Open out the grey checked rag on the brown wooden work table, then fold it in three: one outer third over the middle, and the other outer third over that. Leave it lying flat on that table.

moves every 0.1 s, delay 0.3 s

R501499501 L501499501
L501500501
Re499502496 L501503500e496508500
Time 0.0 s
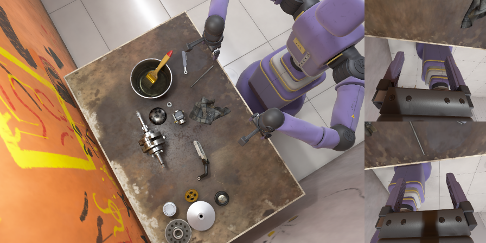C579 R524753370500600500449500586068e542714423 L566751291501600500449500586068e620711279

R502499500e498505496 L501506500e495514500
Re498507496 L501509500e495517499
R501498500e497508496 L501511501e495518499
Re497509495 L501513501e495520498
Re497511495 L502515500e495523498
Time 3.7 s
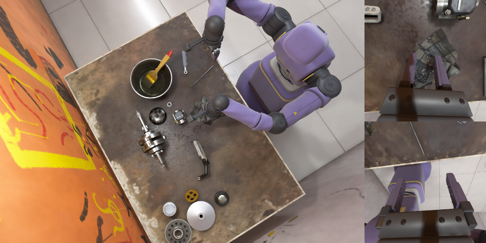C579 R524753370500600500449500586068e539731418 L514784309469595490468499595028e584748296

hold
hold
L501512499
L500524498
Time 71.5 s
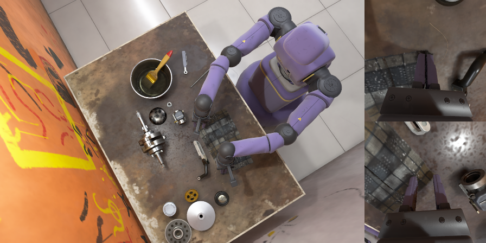C579 R514792301496596471401500513026e545750363 L540797252504591459401499488002e593750287

R503501503
R504501503
hold
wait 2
R499502504499504500500
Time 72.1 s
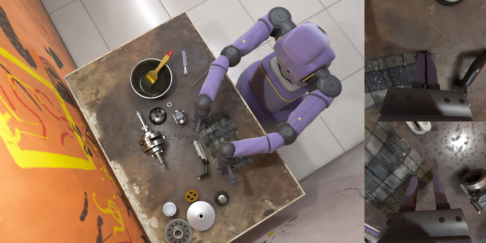C579 R515793301496596471401500513026e545751364 L540797252504591459401499488002e593750287

R496505504499507500503
R496506504499507500500
R497507503499506500500
R498508503
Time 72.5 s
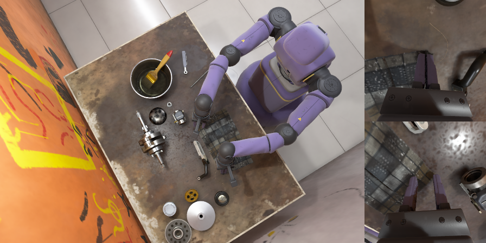C579 R514793301495595470401500517026e544751365 L540797252504591459401499488002e593750287

R500508503
R502505503500500501500
R503501503500500501497
R504501502
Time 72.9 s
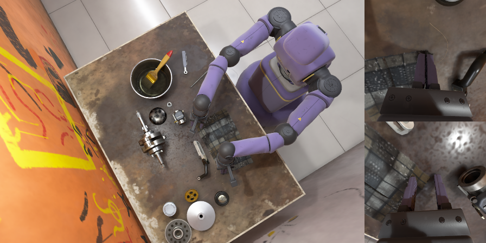C579 R512797302493595470403500524029e544753365 L540797252504591459401499488002e593750287

R505501502500500500497
R506501502
R506501501500500500497
R506501501
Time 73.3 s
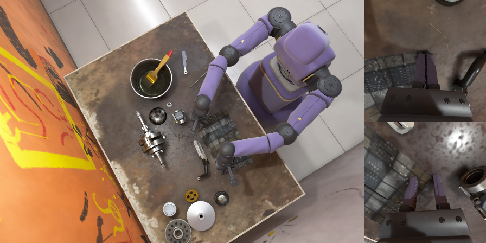C579 R512798302492595470403500524023e544753365 L540797252504591459401499488002e593750287

R506501501500500500497
hold
R503501502500500500497
hold
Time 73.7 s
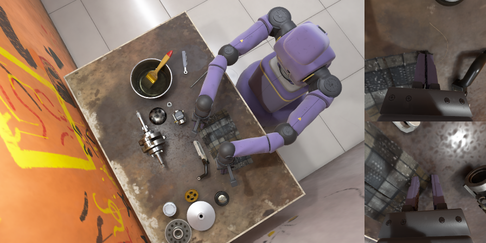C579 R514798301492595470403500524017e543754366 L540797252504591459401499488002e593750287

R502501502500500500497
hold
R501501502500500500497
hold
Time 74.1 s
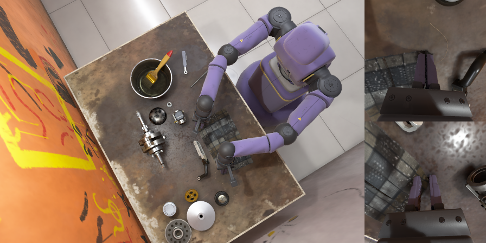C579 R515798301492595470403500524011e543754367 L540797252504591459401499488002e593750287

R501501502500500500497
hold
hold
hold
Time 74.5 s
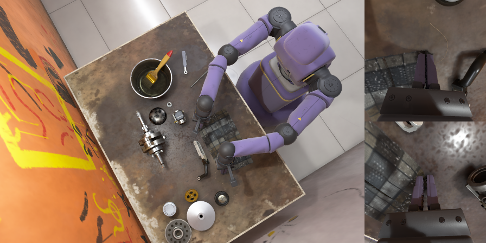C579 R515798301492595470403500524002e543754367 L540797252504591459401499488002e593750287

hold
R506493504502494501500e501494501 L506495503502498501500
R511485507504489503500 L510488505504496503500
R513481508504487503500 L512484507505496504500
R514483509504486503500 L513485508505496503500
R513487509505485504500 L513488508505495504500
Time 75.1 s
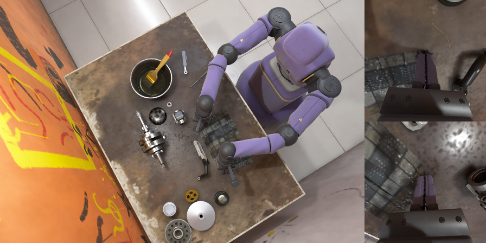C579 R516796302493596471402498518001e543753367 L541796252504592461401499486002e594749286

R513490508505484504500 L513491507506495504500
R514491508505484503500 L513492507506495504500
R514492509505484503500 L512492508506495504500
R514493509505484504500 L513493508506495504500
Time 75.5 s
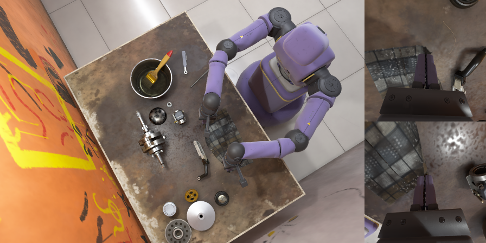C579 R521789304493597477400492496001e541748369 L546790255501595469402494479002e601746281

R514495509505484504500 L513494508506495503500
R514498509506484504500 L513498508506495503500
R514501509506484503500 L513501508506495504500
R515505509505483503500e500498499 L513504508506495504500
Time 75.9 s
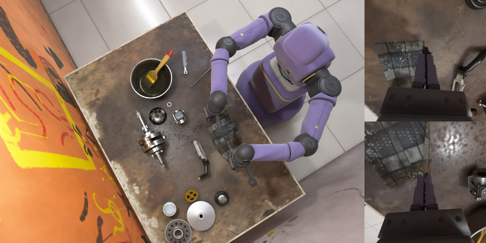C579 R527786307493598483405488470001e540746371 L551787257497597477405490471002e608745277

R515507509505483504500 L513506509506495504500
R514507509505484504500 L514507509506495504500
R514508509505485503500 L514508508506495504500
R513509508504488502500 L512508507505496503500
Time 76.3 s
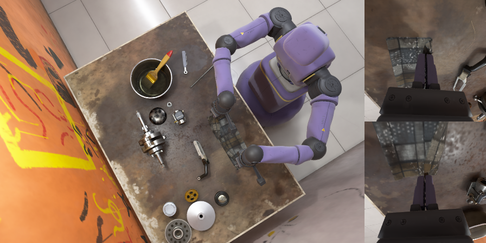C579 R534788311490599489419486443001e540744372 L557789261492599487408487462002e618747273

R512510507503492502500 L511509507503498501500
R512512507 L511510507
R511512507500499500531 L510510506501500500530
R506507505 L506506504
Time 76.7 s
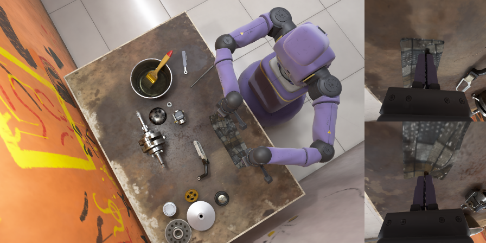C579 R540792314487599494431486429001e539746373 L563793263488599493411486456002e625749271

hold
hold
R501499501
hold
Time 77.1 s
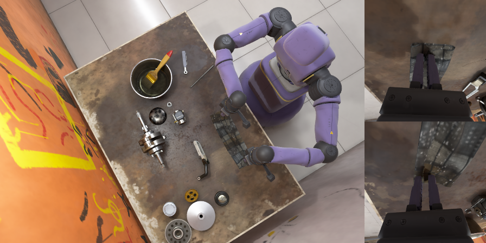C579 R542795315487599494432486428017e539748374 L565796265488599494411486456013e628750271

R501499502500500499500 L502499502
R505500505502500496500 L506499504501500497500
R509500509503500493500 L510499506503500493500
R510500510504500492500 L512500508504500492500
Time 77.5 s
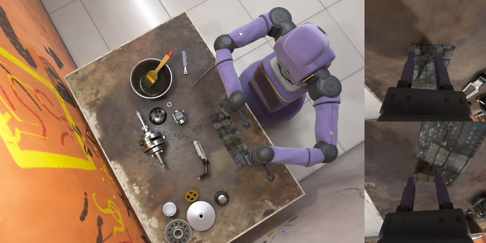C579 R542795315487599494432487428032e539748374 L566796265488599494411486456032e628750271

R510501510504500493500 L512501508504500493500
R509503509502500496500 L511502507503500495500
R507503508 L509503506
R504502505 L506502504
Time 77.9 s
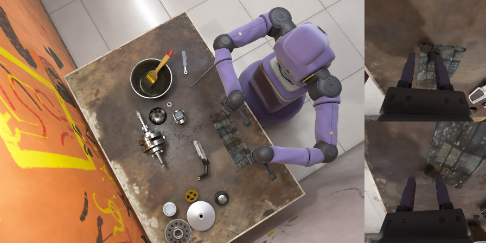C579 R546796318497600499431497428032e538749375 L570796267497600499411497455032e628750271

hold
hold
R501499502
hold
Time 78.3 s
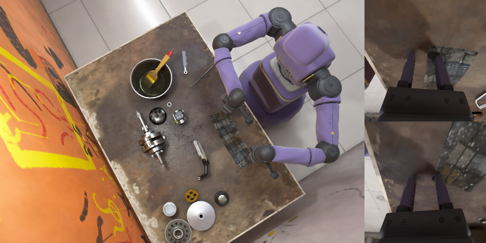C579 R548797321500600500431499428032e537750376 L573797269500600500411500455032e630751271

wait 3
R500499500
R499499500
hold
R500499501
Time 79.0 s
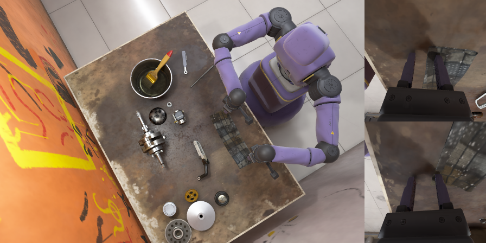C579 R548797321500600500431499428032e537750376 L573797269500600501411500455032e629751271

hold
hold
R502487503 L502487502
R503475506500500500504 L504474504499500500504
R506469510 L508468509
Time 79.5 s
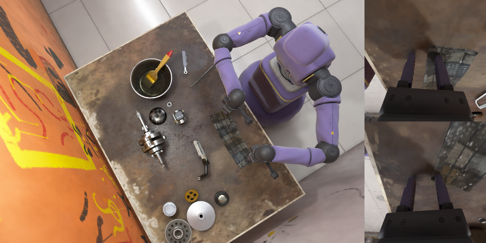C579 R548797320500600500431499428032e538750376 L573797269500600500411500455032e629751271

R509467515500500500507 L512467513500500500511e505487500
R511464521e499480510 L516464517
R513462525501500499507 L519462520500499500507
R515461527e501475516 L521461523e504494501
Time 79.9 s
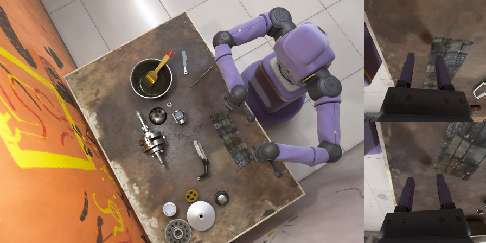C579 R549788322499600500431499428036e537745377 L575788270500600499411500455036e631748271

R514465526e503474517 L520464522501500499500e503491502
R509478516 L512478514
R503492506 L504492505
hold
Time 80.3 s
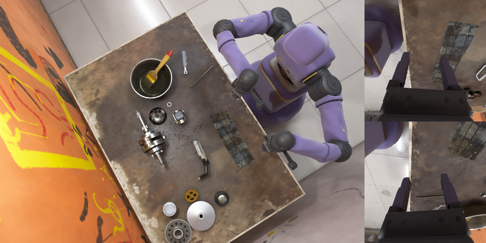C579 R555771332500600500431499428050e537735384 L583772278499600499411499455050e636743271

R501500501500500500500
hold
hold
hold
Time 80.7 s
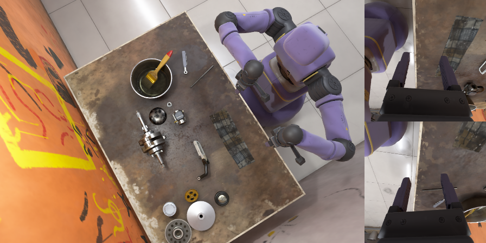C579 R557766336500600500431500428050e538731387 L586766281500600500411500455050e637740272

hold
hold
hold
hold
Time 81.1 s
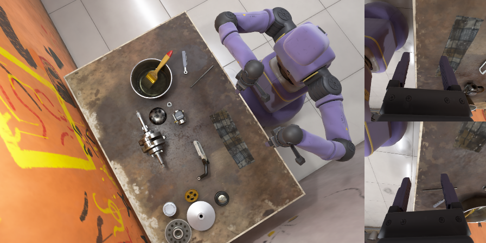C579 R557766336500600500431500428050e538731387 L586766281500600500411500455050e637740272

hold
hold
hold
hold
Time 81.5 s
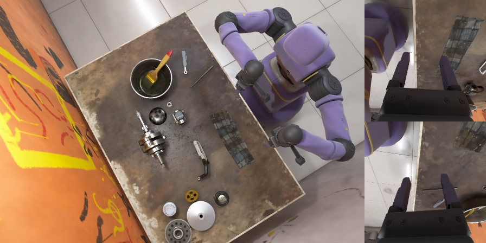C579 R557766336500600500431500428050e538731387 L586766281500600500411500455050e637740272

hold
hold
hold
hold
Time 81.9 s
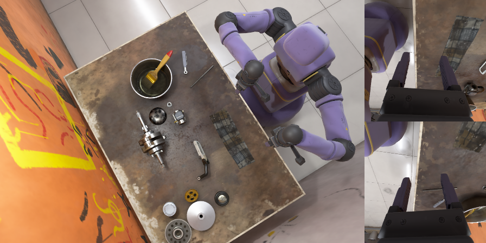C579 R557766336500600500431500428050e538731387 L586766281500600500411500455050e637740272

done
